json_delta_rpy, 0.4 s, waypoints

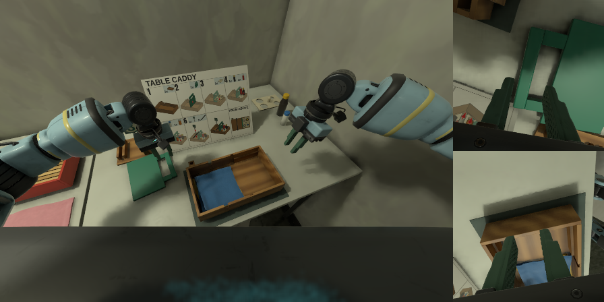R 470 -220 146, -9 23 -97, -94 -34 0, 27. L 480 234 81, -1 0 -100, -48 88 0, 34. Base. Head 0 52. Camera 140 0 540, 62 0 -79, 0 -100 0

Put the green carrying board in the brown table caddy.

{"right": {"position": {"x": 0.0, "y": 0.1, "z": 0.2}, "rotation": {"roll": 0.0, "pitch": 0.0, "yaw": 0.1}}, "left": {"position": {"x": 0.1, "y": -2.7, "z": -71.2}, "rotation": {"roll": 0.0, "pitch": -0.2, "yaw": 0.5}}}
